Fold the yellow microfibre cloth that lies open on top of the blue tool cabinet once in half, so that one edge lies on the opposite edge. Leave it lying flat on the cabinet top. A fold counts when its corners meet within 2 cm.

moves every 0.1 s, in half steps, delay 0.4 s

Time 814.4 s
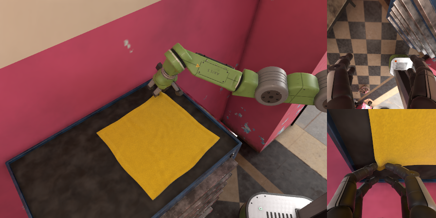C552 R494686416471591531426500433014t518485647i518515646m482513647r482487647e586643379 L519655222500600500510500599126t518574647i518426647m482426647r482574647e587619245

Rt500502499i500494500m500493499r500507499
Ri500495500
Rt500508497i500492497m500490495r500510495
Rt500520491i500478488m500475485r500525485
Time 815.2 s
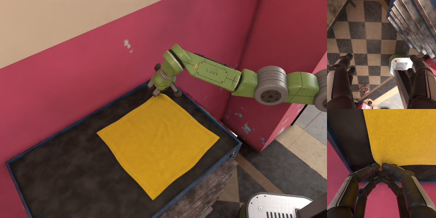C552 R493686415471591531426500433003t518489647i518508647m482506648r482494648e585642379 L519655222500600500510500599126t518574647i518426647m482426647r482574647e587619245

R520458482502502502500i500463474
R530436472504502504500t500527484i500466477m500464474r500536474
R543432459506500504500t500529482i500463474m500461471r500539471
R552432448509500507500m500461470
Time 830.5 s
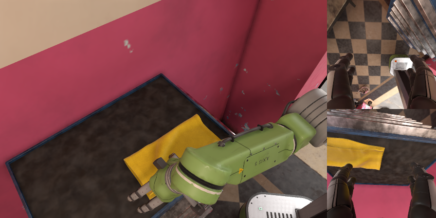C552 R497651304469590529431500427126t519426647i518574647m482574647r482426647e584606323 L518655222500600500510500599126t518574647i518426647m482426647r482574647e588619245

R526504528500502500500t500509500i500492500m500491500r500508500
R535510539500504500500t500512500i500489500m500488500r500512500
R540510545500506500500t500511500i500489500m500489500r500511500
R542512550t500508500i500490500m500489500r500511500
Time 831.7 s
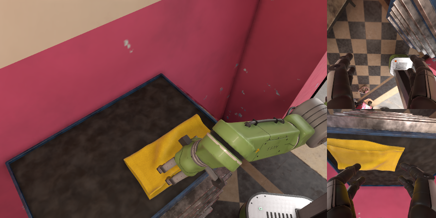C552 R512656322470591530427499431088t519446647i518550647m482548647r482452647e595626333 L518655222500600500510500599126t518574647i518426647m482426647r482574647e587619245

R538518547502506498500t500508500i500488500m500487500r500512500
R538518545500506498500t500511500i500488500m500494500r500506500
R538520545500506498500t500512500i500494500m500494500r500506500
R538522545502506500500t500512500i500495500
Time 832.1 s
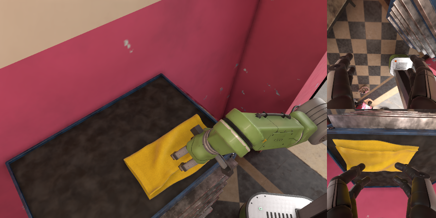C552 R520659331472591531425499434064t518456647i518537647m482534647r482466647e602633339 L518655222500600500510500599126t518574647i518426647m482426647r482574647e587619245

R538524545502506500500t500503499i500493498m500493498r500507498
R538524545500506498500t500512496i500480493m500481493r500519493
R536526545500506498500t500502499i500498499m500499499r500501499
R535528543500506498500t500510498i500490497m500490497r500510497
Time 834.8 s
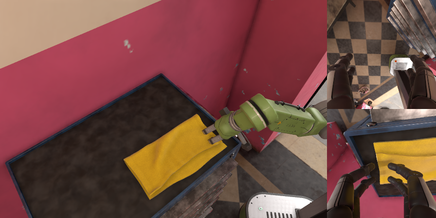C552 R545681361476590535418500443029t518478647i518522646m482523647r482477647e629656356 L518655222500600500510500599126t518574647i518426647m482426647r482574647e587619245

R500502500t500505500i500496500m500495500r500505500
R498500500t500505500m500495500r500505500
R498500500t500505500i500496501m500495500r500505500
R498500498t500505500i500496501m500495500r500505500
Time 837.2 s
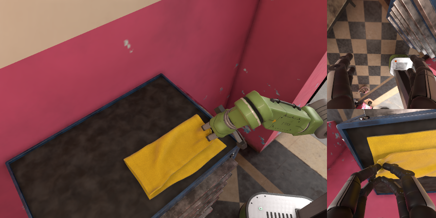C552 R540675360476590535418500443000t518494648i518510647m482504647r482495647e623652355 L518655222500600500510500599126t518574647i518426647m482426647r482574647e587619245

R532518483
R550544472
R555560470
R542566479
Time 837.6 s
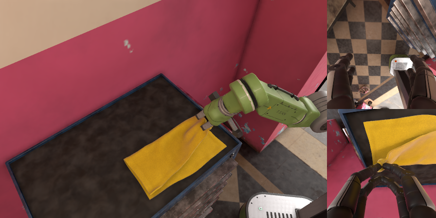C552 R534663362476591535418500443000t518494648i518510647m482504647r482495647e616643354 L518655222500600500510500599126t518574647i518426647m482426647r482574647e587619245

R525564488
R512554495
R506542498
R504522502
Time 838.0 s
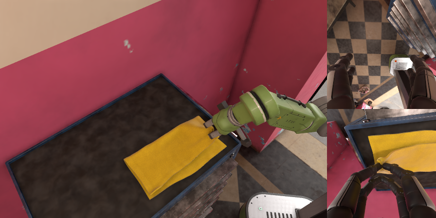C552 R542671357475590535418500443000t518494648i518510647m482504647r482495647e624650354 L519655222500600500510500599126t518574647i518426647m482426647r482574647e587619245

R504506502498500500500
hold
hold
R506500502t500531480i500459472m500460469r500540470
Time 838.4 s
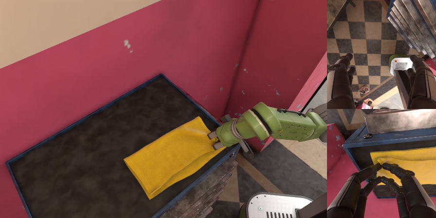C552 R545683355476590535418500443000t518494648i518510647m482504647r482495647e628657354 L518655222500600500510500599126t518574647i518426647m482426647r482574647e587619245

R508500505t500521487i500470482m500472480r500528481
R507498507t500500495i500493494m500497494r500504494
R507498507t500485499i500511499m500517499r500485499
R509500507t500483499i500515500m500518500r500483500
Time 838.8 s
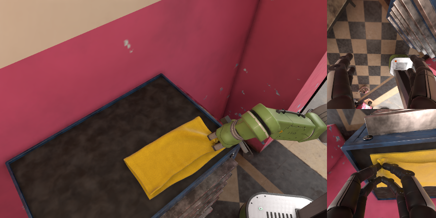C552 R546684355476591535418500443000t518494648i518510647m482504647r482495647e629658354 L519655222500600500510500599126t518574647i518426647m482426647r482574647e587619245

R508498505t500494501i500506502m500506502r500494502
R506490504t500498500i500504501m500504501r500496501
R504478502t500497500i500505500m500506500r500494500
R502466502t500489500i500511500m500513500r500487500
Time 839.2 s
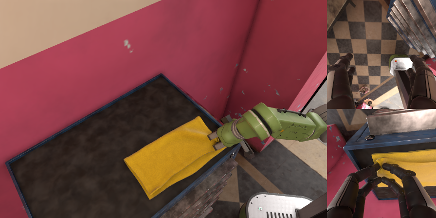C552 R547684356476591534418500443004t518490645i518510645m482507645r482493645e630658355 L518655222500600500510500599126t518574647i518426647m482426647r482574647e587619245

R502456502t500485500i500516500m500517500r500483500
R502442502t500483500i500518500m500519500r500481500e480472494
R502432502t500482500i500518500m500519500r500481500
R502438502t500482500i500519500m500519500r500481500e480466494
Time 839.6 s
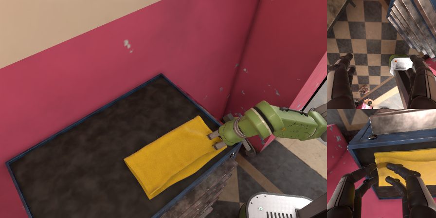C552 R548682356476591534418500443024t518480646i518520646m482518647r482482646e630657355 L518655222500600500510500599126t518574647i518426647m482426647r482574647e587619245

R504450502t500482500i500519500m500519500r500481500
R504472502t500482500i500519500m500519500r500481500
Rt500482500i500519500m500519500r500481500
R502498502t500485500i500518499m500518499r500482499
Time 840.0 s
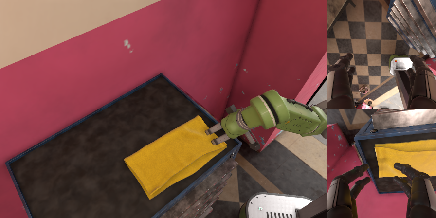C552 R548670356476591534418500443063t518460646i518539647m482539647r482461647e628651354 L518655222500600500510500599126t518574647i518426647m482426647r482574647e587619245

hold
Rt500494500i500505500
Rm500501500r500499500
hold
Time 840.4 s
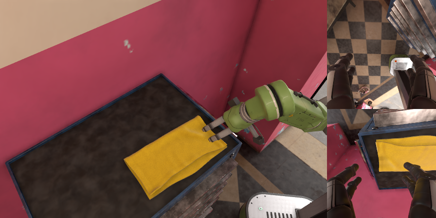C552 R548664356476591534418500443109t518437647i518562647m482562647r482438647e626647354 L518655222500600500510500599126t518574647i518426647m482426647r482574647e587619245

hold
hold
hold
hold
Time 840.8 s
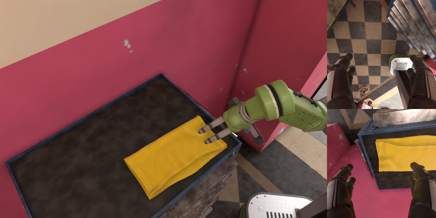C552 R548664356476591534418500443126t518426647i518574646m482574646r482426646e626647354 L518655222500600500510500599126t518574647i518426647m482426647r482574647e587619245

hold
hold
hold
hold
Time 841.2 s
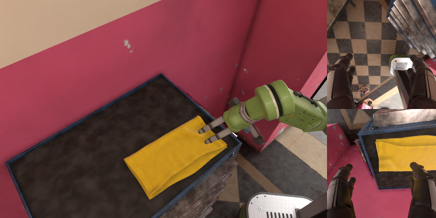C552 R548664356476591535418500443126t518425647i518574647m482574646r482426646e626647354 L518655222500600500510500599126t518574647i518426647m482426647r482574647e587619245

hold
hold
hold
hold
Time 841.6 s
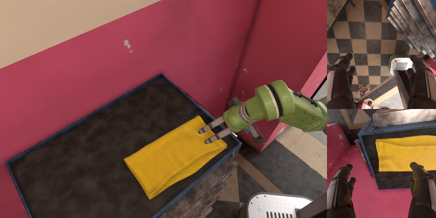C552 R548664356476591535418500443126t518425647i518574647m482574646r482426646e626647354 L518655222500600500510500599126t518574647i518426647m482426647r482574647e587619245

done
